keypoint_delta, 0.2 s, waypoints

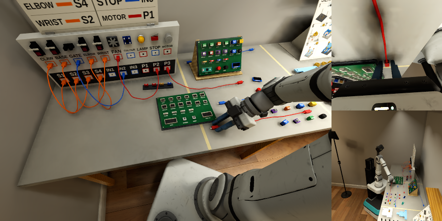R 206 482 252, -60 79 -11, 18 0 -98, 22. Base. Head 21 56. Camera 498, 0 83 56, 100 0 0

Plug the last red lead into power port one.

R501503500502499478494498521 B501500500 E500500
